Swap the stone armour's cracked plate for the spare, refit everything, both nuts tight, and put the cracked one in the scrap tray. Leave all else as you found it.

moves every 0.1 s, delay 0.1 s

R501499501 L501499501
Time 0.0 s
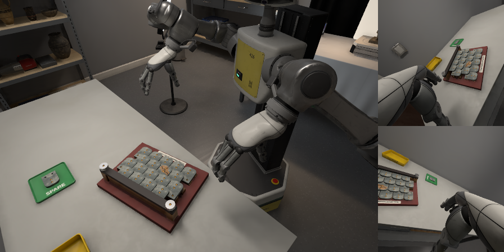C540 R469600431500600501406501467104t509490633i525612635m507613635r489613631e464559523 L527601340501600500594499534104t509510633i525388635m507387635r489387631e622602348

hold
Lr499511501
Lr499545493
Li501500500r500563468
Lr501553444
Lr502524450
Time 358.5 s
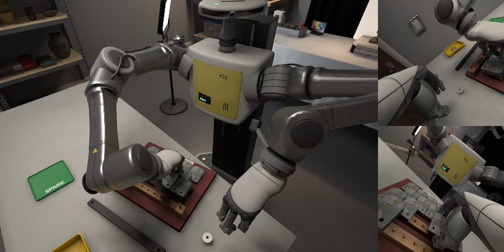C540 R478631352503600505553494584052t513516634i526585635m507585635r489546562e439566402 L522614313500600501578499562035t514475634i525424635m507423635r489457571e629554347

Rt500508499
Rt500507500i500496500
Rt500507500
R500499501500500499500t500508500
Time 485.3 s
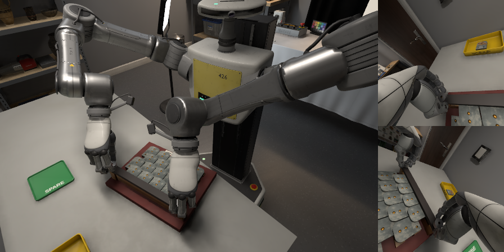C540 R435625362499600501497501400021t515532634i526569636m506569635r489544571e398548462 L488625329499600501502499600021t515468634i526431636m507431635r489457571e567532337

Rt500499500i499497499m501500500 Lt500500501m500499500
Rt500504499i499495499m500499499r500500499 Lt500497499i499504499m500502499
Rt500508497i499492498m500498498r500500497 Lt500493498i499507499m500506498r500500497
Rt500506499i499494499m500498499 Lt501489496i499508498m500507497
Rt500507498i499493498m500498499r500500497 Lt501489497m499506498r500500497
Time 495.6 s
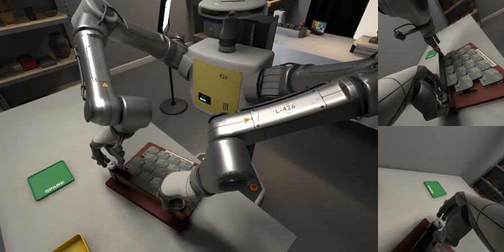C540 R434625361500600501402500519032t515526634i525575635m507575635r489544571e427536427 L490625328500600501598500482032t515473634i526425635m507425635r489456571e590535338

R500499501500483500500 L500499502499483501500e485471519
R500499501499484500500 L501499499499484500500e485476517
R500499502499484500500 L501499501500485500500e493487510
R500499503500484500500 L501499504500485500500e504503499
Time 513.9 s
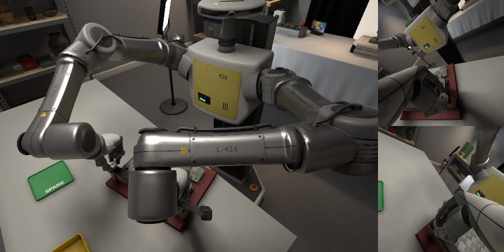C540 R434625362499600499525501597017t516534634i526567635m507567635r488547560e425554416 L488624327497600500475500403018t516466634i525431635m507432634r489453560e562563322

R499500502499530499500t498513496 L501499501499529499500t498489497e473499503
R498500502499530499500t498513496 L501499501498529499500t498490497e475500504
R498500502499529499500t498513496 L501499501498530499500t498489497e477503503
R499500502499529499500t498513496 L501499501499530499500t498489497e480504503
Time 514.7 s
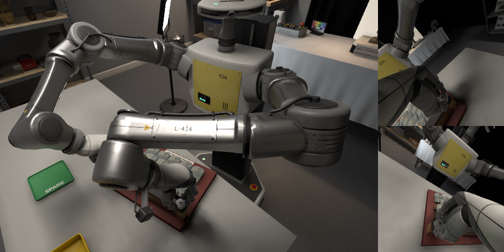C540 R434625362499600499587501550017t516534634i526567635m507568635r488547560e413554427 L488624328498600501413499450018t516466634i525432635m507433635r489453560e549559326

R500500501499503500500t498512496m500495498 Lt497489497i500506498m500502499
Rt498512496 Lt497489496
Rt498512497 Lt497488496
Rt497512497 Lt497488496i499506498
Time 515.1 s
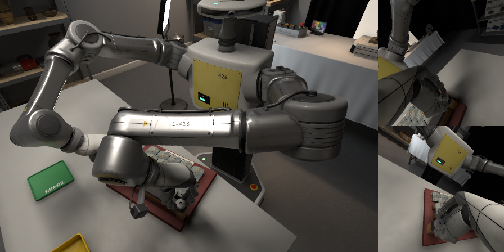C540 R434625362499600499588502547018t516534634i526567635m506568635r488547560e413554428 L488624328498600501412499452019t516467634i526432635m507433635r489453560e548559326

Rt497512497 Lt497488497
Rt497512496 Lt497489497
Rt497512496 Lt497489497
Rt497512496 Lt497488496
Rt497511497m500496499 Lt497489497
Rt499505498i499497499m500498499 Lt498495499i500503500m500501500
Rt500499500i500501500m500500499 Lt500501500i500499500m500499500
Rm500501500
Ri500501500 Lm500499500
Rt500499500i500501500m500501500 Lt500501500i500499500m500499500
Rt500498500i500501500m500502500 Li500498500m500498500
Rt499494500i500505500m500506500r500499501 Lt499505500i500495500m500495500r500501501
Ri499506500m500507500r500498505 Lm500495500r500502505
Ri499504500m500505500r501497507 Lr500503507
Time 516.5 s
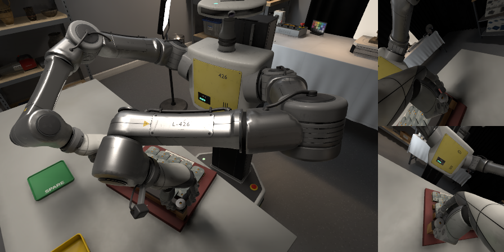C540 R434626362499600499588502547027t515529634i526572635m506573635r488546561e413554428 L488624328498600501412498452027t515471634i526427635m507428635r489454561e548559326

Rm500501500r501497507 Lr500503507
Rm500499500r500499506 Lr500501505
Rr500500504 Lr500500504
hold
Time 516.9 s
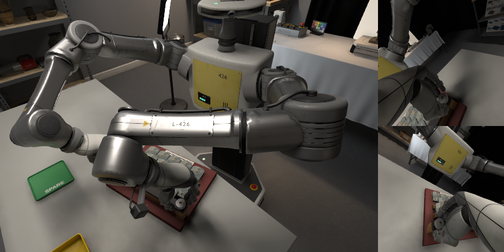C540 R434625362499600499588502547032t515527634i525575635m506576635r489543569e413554428 L488624328498600501412498452032t515474634i526426635m507426635r489457569e548559326

Rr500500501
hold
R500499501500488500500 L501499501500488500500
R501499501500469500500 L501499501500469500500
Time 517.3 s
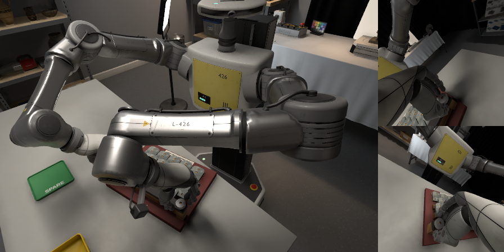C540 R433625363499600498585502552032t515527634i525575635m506575635r489543571e413554427 L488624328498600500415499447032t515474634i526426635m507426635r489456571e549559326

R502499500500456500500 L501500499500456500500e514500497
R503499500501451501500 L502500498501452500500e521497497
R502498501501450501500 L502498500501451500500e527496497
R501498502501451501500 L502498501501451500500e533496497
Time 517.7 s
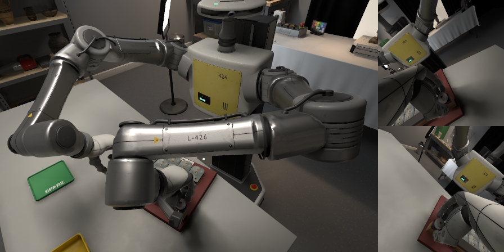C540 R433625362501600498535501594032t515527634i525575635m506575635r489543571e423555418 L488625327499600499465499406032t515474634i526426635m507426635r489456571e558557325

R501499502501451501500 L501498501501451501500e537495499
R501498502501451501500e521484493 L501498501501451501500e542498499
R501498502500451501500e517480499 L501498502501451501500e545501500
R501498502500451501500 L501499502501450501500e545496504
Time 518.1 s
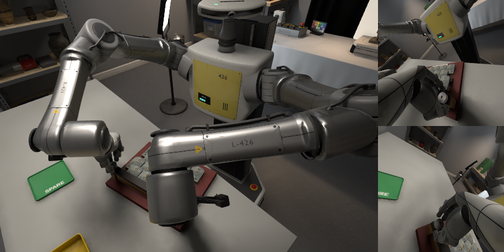C540 R434625361501600499467501594032t515527634i525575635m506575635r489543571e430548416 L489625327500600499533500406032t515474634i526426635m507426635r489456571e575555325

R500499503500451501500 L501499502501450501500e541488509
R500499503500451501500 L501498502500451501500e537481514
R500499503500451501500 L501498502500451501500e530475518
R500499502500451501500 L500499502500451501500e519466523
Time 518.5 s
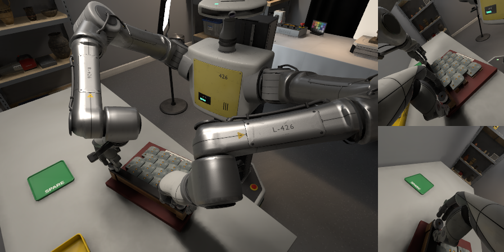C540 R434625361501600500414501551032t515527634i525575635m506575635r489543571e430539422 L490625327501600500586499450032t515474634i526426635m507426635r489456571e590547330

R500498502500458501500 L500498503500458501500
R500498502500469500500 L500498504499470501500
R500499501500478500500 L500498502499478501500
R500500501500481500500 L500499500499480501500e483467521
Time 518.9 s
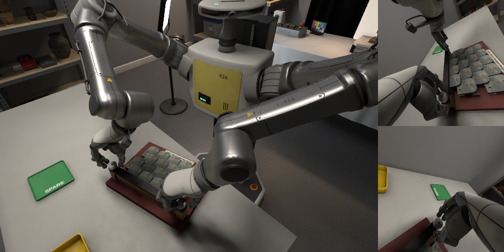C540 R434625361500600501400500505032t515527634i525575635m506575635r489543571e427534429 L490625328500600501600500495032t515474634i526426635m507426635r489456571e590532340

R500499501500481500500 L500499501500481500500e489479514
R500498502500476500500 L501500506500477499500e509510494
R499499502500469500500 L501500505500469500500e522537477
R500499501500462500500 L500499501499461501500e518543474
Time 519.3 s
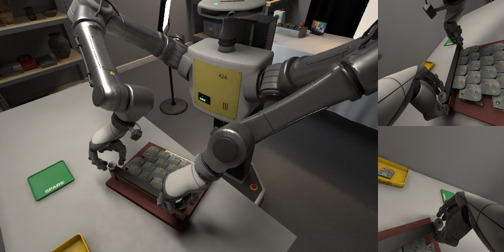C540 R435625361499600502404500470032t515527634i525575635m506575635r489543571e422533436 L490625329501600501595498530032t515474634i526426635m507426635r489456571e593533340

R500499501500457499500 L499498500500456502500e498526482
R498499502499454499500 L498498502500453501500
R497499503499452499500e466515539 L497497503500452500500
R498499503500451499500e467521537 L498499503500452499500
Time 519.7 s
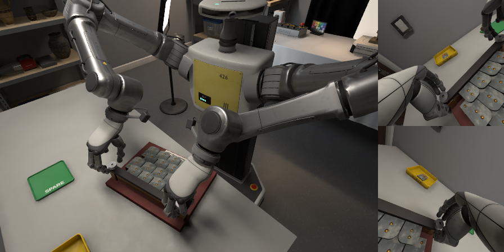C540 R435625361498600502442500419032t515527634i525575635m506575635r489543571e410536450 L490624329499600502558499582032t515474634i526426635m507426635r489456571e587538335

R499499502500452499500e468528532 L499499502500453499500
R499499500499457499500 L499499502500456499500
R498499500499473499500 L500499503500472498500
R499499500499489498500 L501500502500489498500
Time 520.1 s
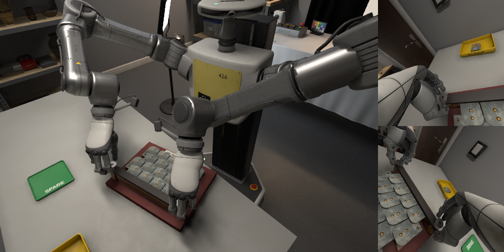C540 R434625362497600501495501400032t515527634i525575635m506575635r489543571e399546461 L489624329498600502504499600032t515474634i526426635m507426635r489456571e569531338

L502499501
hold
hold
hold
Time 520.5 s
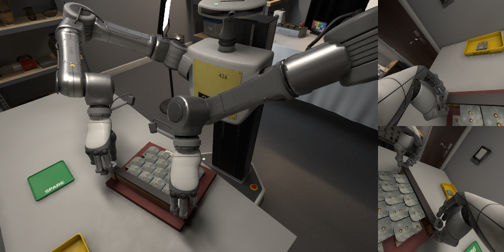C540 R435625362498600501498501400032t515527634i525575635m506575635r489543571e398547462 L489624329499600501503499600032t515474634i526426635m507426635r489456571e568531339

hold
hold
hold
Rt500501500 L500500501499499500500t500499500
R501500502t500502500 L500501501t500496499i500501500m500501500
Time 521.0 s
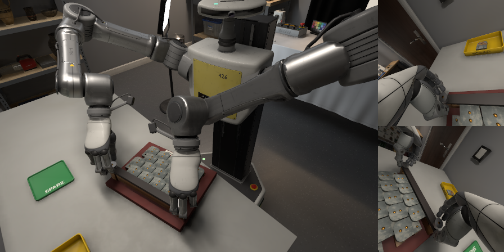C540 R435625362499600501497501400032t515527634i525575635m506575635r489543571e398547462 L489624329499600501502499600032t515473634i526426635m507426635r489456571e567531339

Rt500506499i500498500m500498500r500500499 L500502501t501492498i500503499m500503499r500500498
R501500501t500501500r500500501 L500502501t500499500i500502500m500502500r500500501
Rt500502500i500499500m500499500r500500501 Lt500498500r500501500
R501500501t500506499i500497499m500498499r500500499 Lt500495499i499502500m500502500r500500498
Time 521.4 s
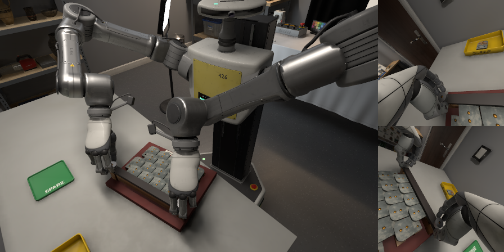C540 R435625362499600501497501400027t515530634i525573635m506574635r489543571e398547462 L489625329499600501502499600026t515470634i526428635m507428635r489457571e566531338

Rt500499500i500501500m500501500r501500500 Lt500502500i500499500m500499500r500500501
Ri500500501m500499501r501500500 Lt499504501m500499501r500500501
Ri500501501m501500501r500500501 Li501500501m500500501
Ri500496500m500496500 Li500503501m500504501
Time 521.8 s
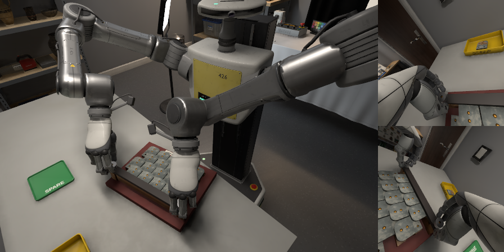C540 R435625362499600501497501400027t515530634i525573636m507573635r490543571e398547462 L489625329499600501502499600028t515471634i526427635m507427635r489457571e566531338

Rt500499501i500494500m500495500 Li500504500m500505500
Ri500494500m500495500 Li500506500m500506500
Rt500499500i500500499m500495500 Lt500496499i500502499m500502499
Rt500504499i500497499m500499499r500500499 Lt501491498i499503499m500503498r500500498
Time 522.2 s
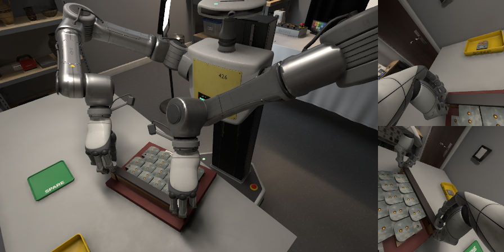C540 R435625362499600501497501400024t515529634i526569636m507569636r489543571e398547462 L489625329499600501502499600023t515471634i526432636m507431636r489457571e567531338

Rt501509497i499495498m500497498r500500497 Lt501487497i499504498m500505497r500500497
Rt501513497i499493499m500495498 Lt501489497i499505498r500500497
Rt500510497i499493498m500495498r500500497 Lt500490498i499506499m500506498r500500497
Rt500509498m500495498r500500497 Lt500491498i499506499r500500497
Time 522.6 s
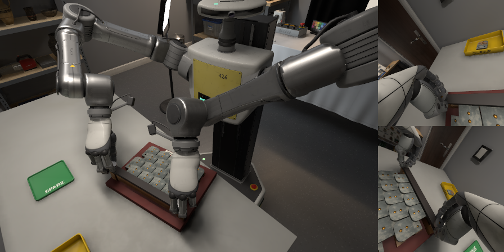C540 R435625362499600501497501400019t516534633i526568636m507569635r489544568e398547462 L489626329499600501502499600018t516466633i525432635m507431635r489457568e567531338

Rt500509498i499493498m500494498r500500497 Lt500491498r500500497
Rt500509498r500500497 Lt500491498r500500497
Rt500509498r500501497 Lt500491497r500499497
Rt500509498r500501497 Lt500491497r500499497
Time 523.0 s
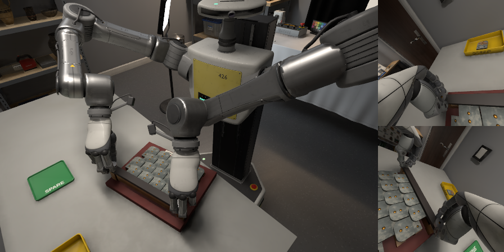C540 R435625362499600501497501400018t516534633i526568635m507568635r489544564e398547462 L489625329499600501502499600018t516466634i525432635m507431635r489456564e567531338

Rt500509498r500501497 Lt500491497
R501499502500502500500t500509498 L500499501500502500500t500491498r500499498
R501499502500512500500t500509498r500501498 L501498501500512500500t500491498
R502499501500522500500t500508498 L501498501500522500500t500491498r500499499e523508494
